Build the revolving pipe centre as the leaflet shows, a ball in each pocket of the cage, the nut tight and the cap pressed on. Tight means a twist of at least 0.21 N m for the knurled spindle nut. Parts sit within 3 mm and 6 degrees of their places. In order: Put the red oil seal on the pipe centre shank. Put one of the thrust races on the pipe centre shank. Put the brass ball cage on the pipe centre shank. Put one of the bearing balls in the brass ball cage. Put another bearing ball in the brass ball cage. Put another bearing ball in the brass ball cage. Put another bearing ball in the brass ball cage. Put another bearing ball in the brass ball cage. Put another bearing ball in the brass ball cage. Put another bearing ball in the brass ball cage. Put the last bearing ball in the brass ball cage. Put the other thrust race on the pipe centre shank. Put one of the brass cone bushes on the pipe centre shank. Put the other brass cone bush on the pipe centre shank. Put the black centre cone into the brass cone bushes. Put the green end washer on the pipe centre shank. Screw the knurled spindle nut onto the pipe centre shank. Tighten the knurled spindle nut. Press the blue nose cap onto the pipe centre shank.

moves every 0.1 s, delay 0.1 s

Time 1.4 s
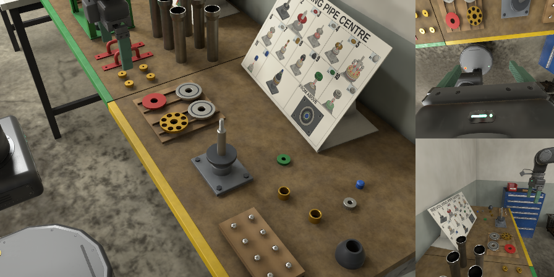C544 R449629447500600499548499413110e361545444

hold
B501497500
B502490500
B504480500
R501500498 B507470500
B509460500
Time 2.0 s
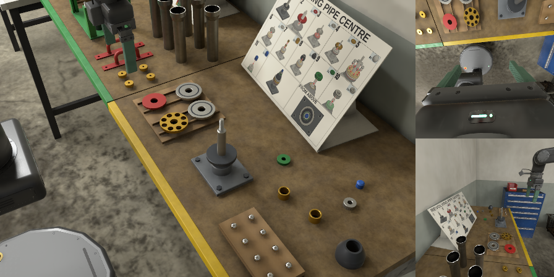C544 R453628443500600499548499413110e364545441

B511452500
B512446501
B513442501
B514438500
B514435500
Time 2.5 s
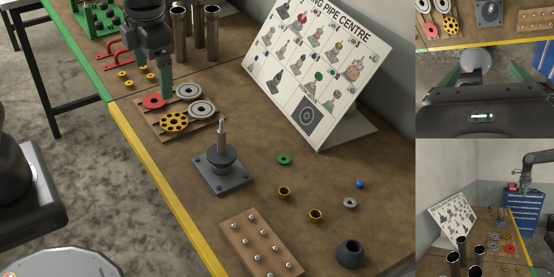C544 R473628421500600499549499413110e382545420

B514435500
B514436500
B514439501
B513444501
B511450500
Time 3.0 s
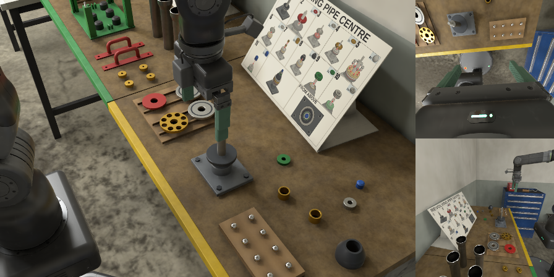C544 R497629394499600499549499413110e406545393

B510456500
B508464500
B506474500
B503484500
hold
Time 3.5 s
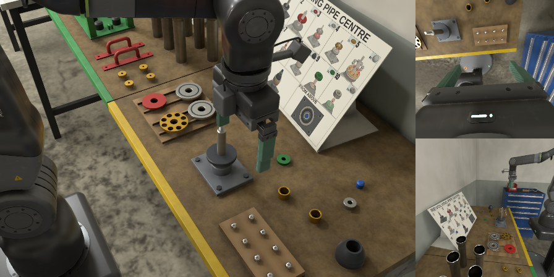C544 R511629379499600499549499413110e421545377

hold
hold
hold
hold
R499501507499500502500
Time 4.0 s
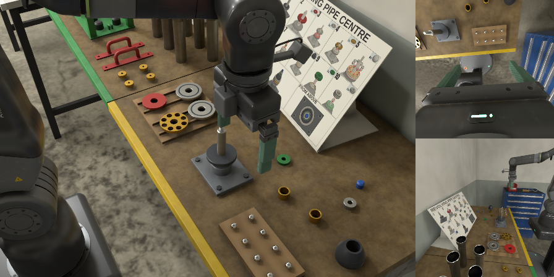C544 R511629378500600499549499413110e422545375

R497503514498500503497
R497506522497500505500
R496508528496500507495
R497509530496500508500
R497509530497500507500
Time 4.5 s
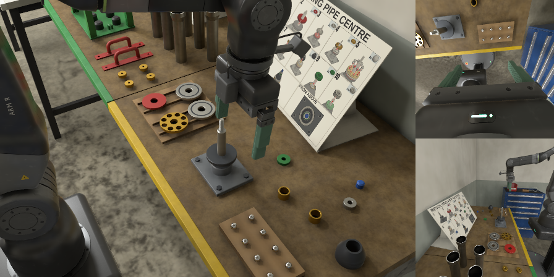C544 R509631389491599493549499413105e427545378

R496509530497500507500
R495509529496500508496
R496509529496500508500
R496510529497500507500
R495510530497500507500
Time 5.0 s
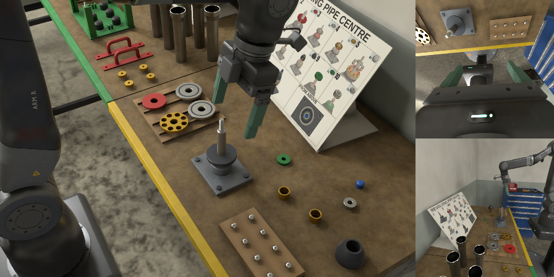C544 R507637405477596486549499413101e438548386

R495508530496500508496
R496508529496500508500
R496508528497500508500
R496508529497500507500
R497508529496500507497
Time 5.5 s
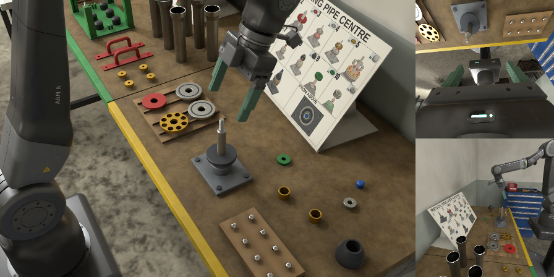C544 R505642422463590478549499413097e448552397

R498506523497500506500
R498504515498500504500
R498501507499500502500
hold
hold
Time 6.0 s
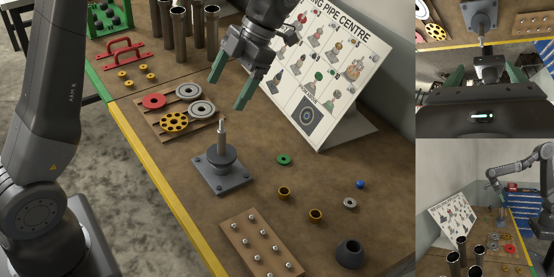C544 R504644431456586474549499413094e455557406

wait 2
R499499499
R499499498
hold
R499499499
hold
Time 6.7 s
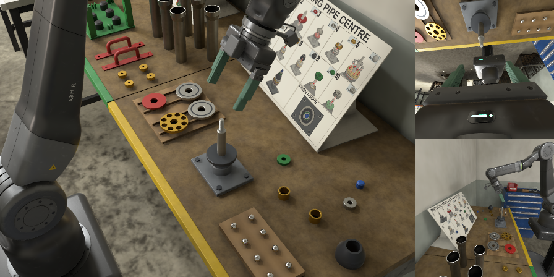C544 R504644431456586474549499413094e454557405

hold
R495501504
R490502511500500500503
R485504518
R482507523
R481507525501500500496
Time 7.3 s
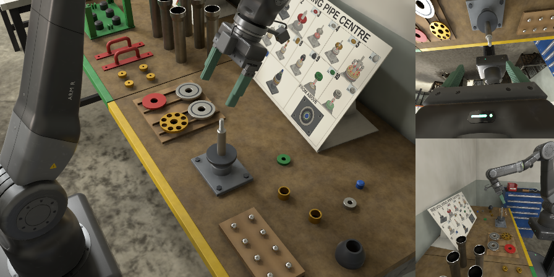C544 R499646438456586474549499413097e452557408

R481507524
R481507523
R480507524500500500493
R480508524
R481510523
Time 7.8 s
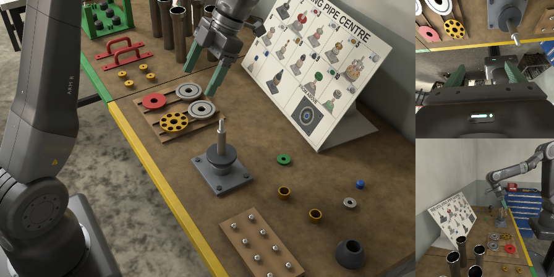C544 R489650451456586474550499413090e449558413

R483514521
R483516520
R483517520
R483517520500501500503
R483518521
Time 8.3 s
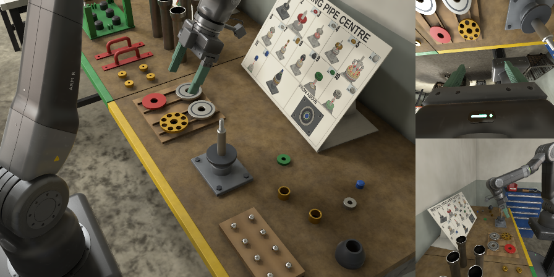C544 R478660464456586474549499413090e447561422

R484519520
R484518519501500500495
R483517519
R483517520
R484518521500500500504
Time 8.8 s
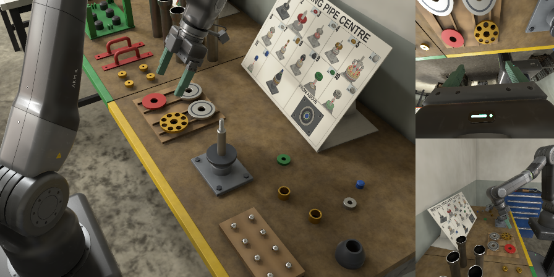C544 R470669474456586474549499413087e446565429

R485517521
R485517520
R484517520
R484517519
R488514515
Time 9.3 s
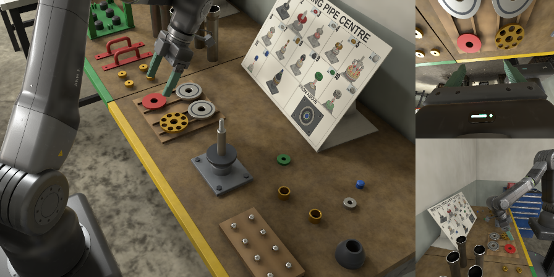C544 R461679486456586474549499413087e444572439

R492509511
R496504505
hold
hold
hold
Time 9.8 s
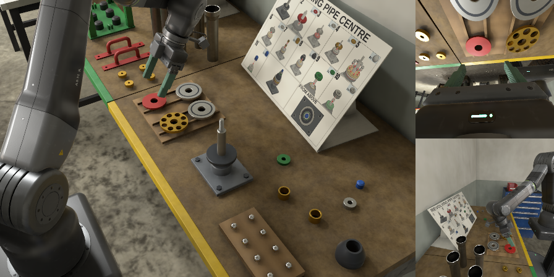C544 R458683490456586474549499413087e443575443

hold
R499500499501500500503
R499503499
R498504499500500500500
R498504500500500500497
R498504500
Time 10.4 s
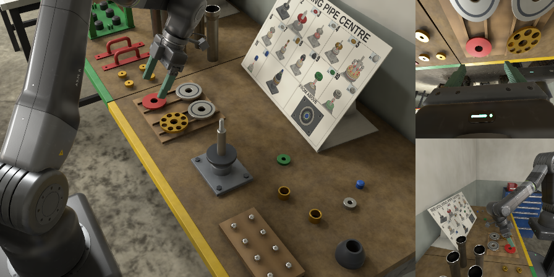C544 R458684491456586474549499413090e443576444

R498505499
R498505499
R498504500
R498504500500500500504
R498504500
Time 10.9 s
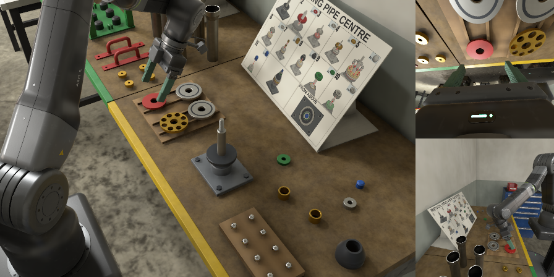C544 R457687491456586475549499413087e443577445

R498504500
R499504500
R499504500
R498504500
R498504500500500500503
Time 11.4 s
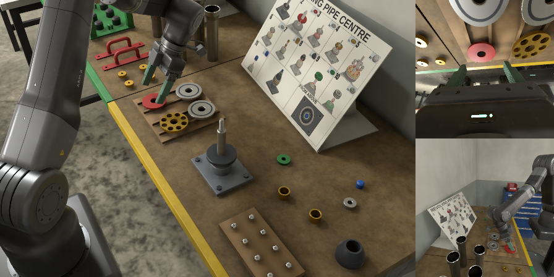C544 R457690492456586474549499413084e443578447

R499504500
R499505500500500500494
R499505499
R499505499
R499505499500500500504
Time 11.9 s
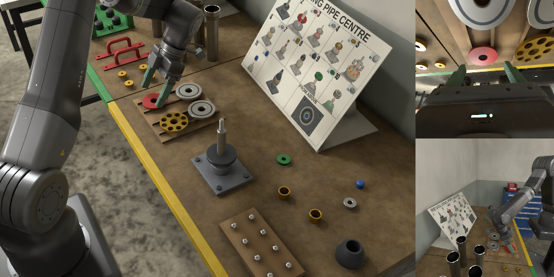C544 R456693492456586474549499413087e443580448

R500505498
R500505498
R500505498
R499505499
R499505499
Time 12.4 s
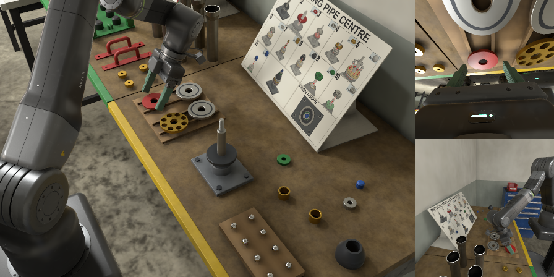C544 R456696492456586474549499413081e444582450

R499505499
R500504499
R500502499
hold
hold
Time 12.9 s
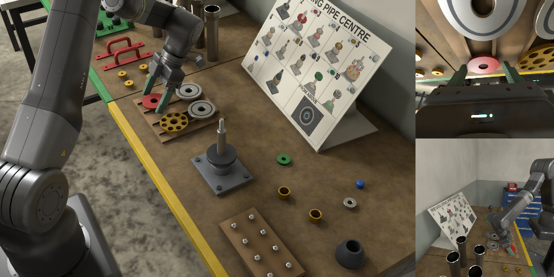C544 R456699492456586474549499413081e444583451

R500499500501500499496
R500499502501500499469
R500499501500500500500
hold
hold
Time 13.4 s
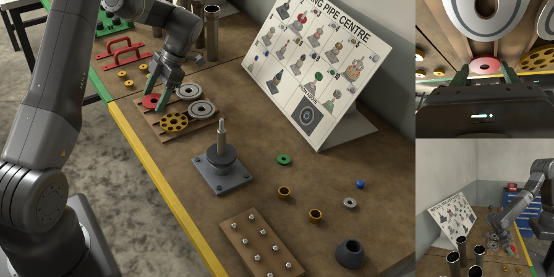C544 R456699493456586474549499413067e444583451

hold
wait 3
R500492499
R500485498
R502477496
R505473493
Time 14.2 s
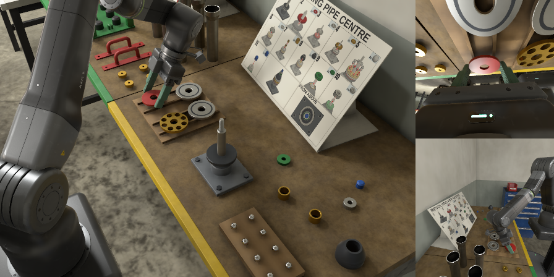C544 R456695493456586474549499413067e444582450

R508474488
R510476484
R511476482
R511476481
R512476481
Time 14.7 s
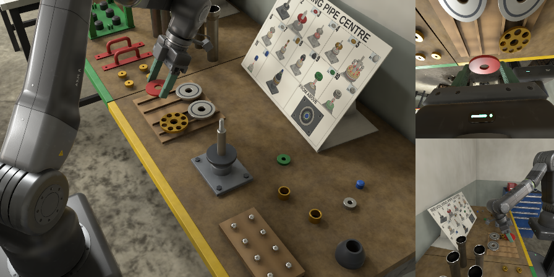C544 R462681485456586475549499413067e444573441

R514476482
R514479481
R514481479
R514483478
R516485477
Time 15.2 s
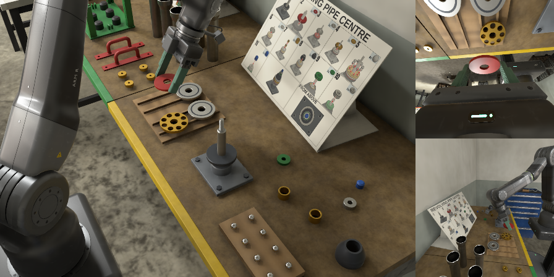C544 R469670475456586475549499413067e446567431

R517485478
R517485478
R516485477
R517486477
R517486476
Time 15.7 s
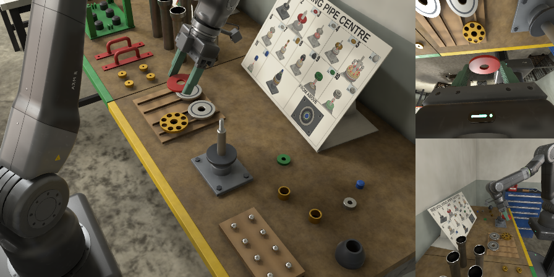C544 R479662464456586475549499413067e448562423

R516486476
R516489475
R516492474
R516496474
R516499474
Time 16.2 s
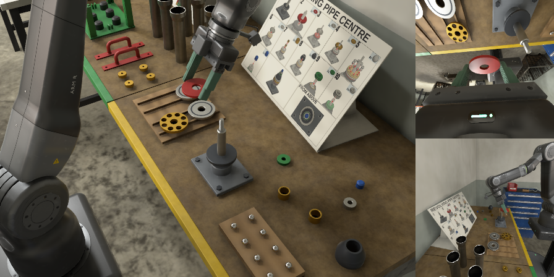C544 R489656451456586475549499413067e451560416

R517500473
R517499472
R516501473
R515504475
R512506480
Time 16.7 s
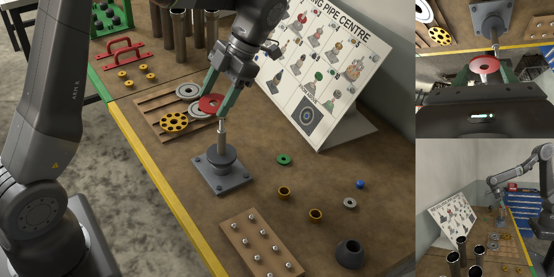C544 R499657437456586475549500413067e455559410

R508506486
R503503493
hold
R499499499
hold
R499500499
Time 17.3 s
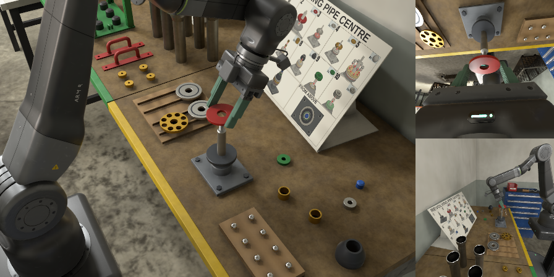C544 R502659432456586474549499413067e458560409

R499502499
R499505498
R499509498
R499511498
R499512498
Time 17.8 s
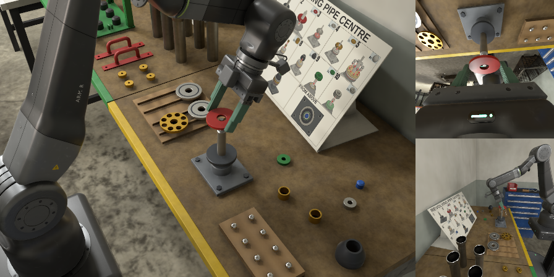C544 R502663431456586474549499413067e459561410

R499513499
R499511499
R500508500
hold
hold
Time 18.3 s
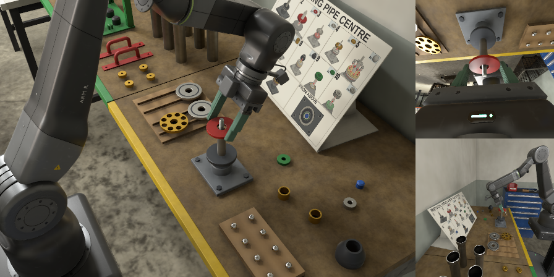C544 R502668431456586474549499413067e461563411

R499499499
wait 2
R499501500
R499503500
R499504499
R499504499
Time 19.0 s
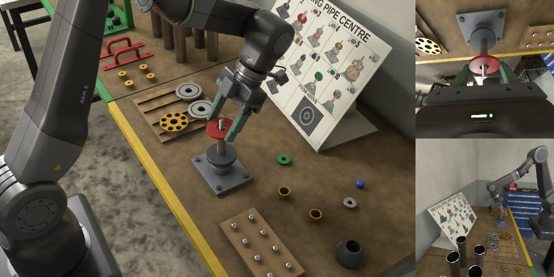C544 R502669431456586474549499413067e461563412

R499504499
R499504499
R499504500
R500504500
R500505499
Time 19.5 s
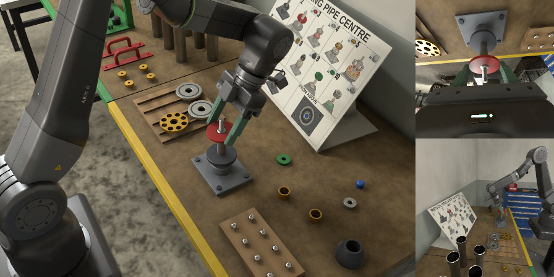C544 R502671431456586474549499413067e462564412

R499505499
R499505499
R499505499
R499505499
R499505499
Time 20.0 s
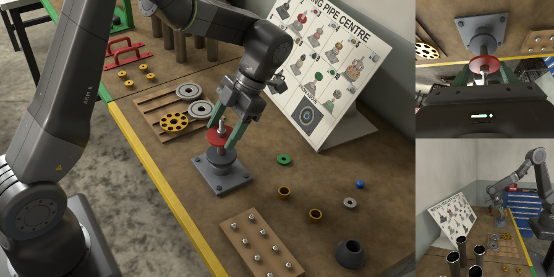C544 R502675431456586474549499413067e464565414

R499505499
R499505499
R499505499
R499505499
R499505499
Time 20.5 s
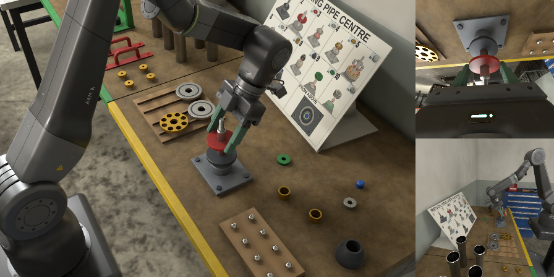C544 R502678431456586474549499413067e465566414

R499505499
R499505499
R499505499
R499505499
R499505499
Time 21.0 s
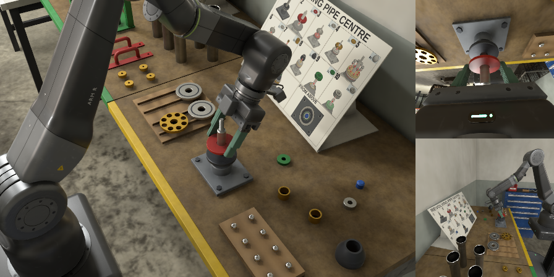C544 R502681431456586474549499413067e466567416

R499505499
R499505499
R499505500
R499505500
R499504499
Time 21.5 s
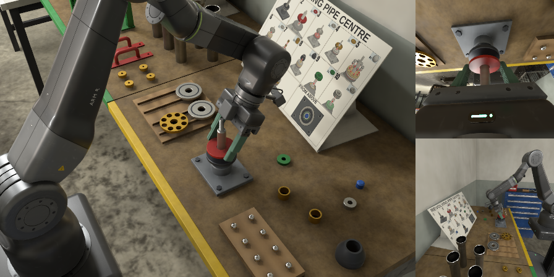C544 R502684431456586474549499413067e468569417

R499504499
R499503499
R499503499
R499503499
R499499499
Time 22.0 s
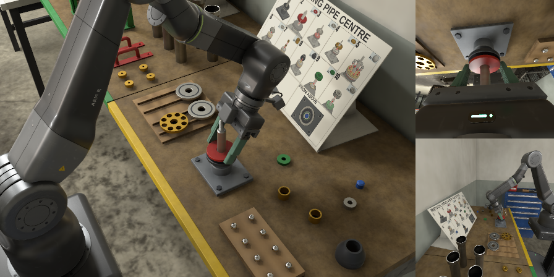C544 R502686431456586474549499413067e468569417

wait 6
R499500500
R499500500500501500500
R500501500
hold
R499499499
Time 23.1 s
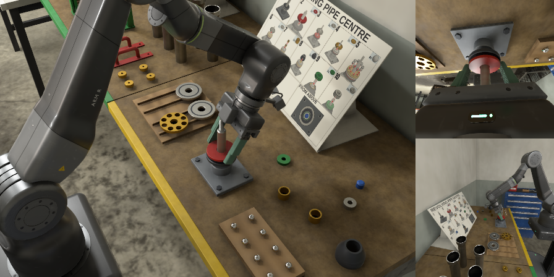C544 R502686431456586475549499413067e468570418

hold
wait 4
R500500500500500500515
hold
hold
hold
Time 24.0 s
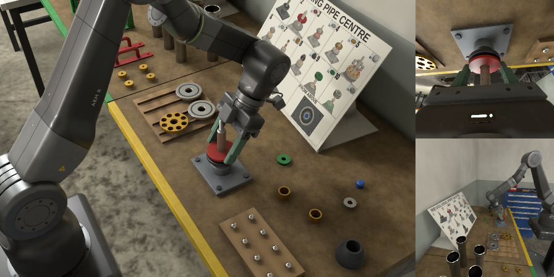C544 R502686431456586475549499413067e468570417

hold
R499499499
hold
hold
hold
R502495501
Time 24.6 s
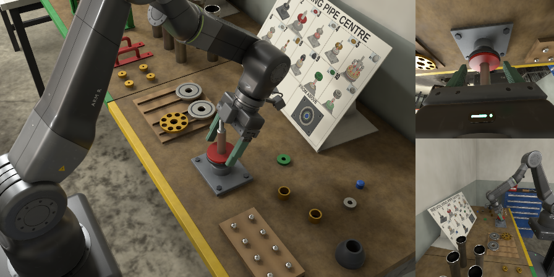C544 R502686431456586475548499413082e468569417

R507490503500500500505
R512487507
R516486511
R518487513
R517489514500499500505
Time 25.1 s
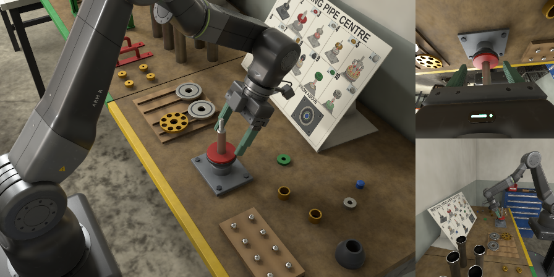C544 R508680435456586475548499413082e469570418

R507494518500497500505
R496498523500495500496
R490500525500494500500
R488502524500493500500
R488505523501493500500
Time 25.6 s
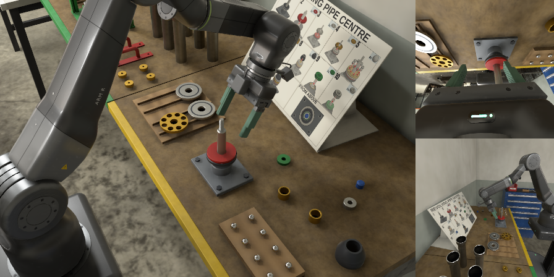C544 R508678447458586471555499417083e469573424

R488506522501493500500
R487506522500493500500
R487506524500494500500
R487506524500494500503
R488506523501493500500
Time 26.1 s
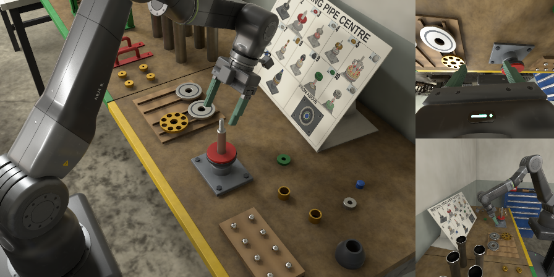C544 R501682462462586465567499426083e464578434

R487506522501493500500
R487507521500493500500
R487507522500494500496
R487508523500495500494
R488510522
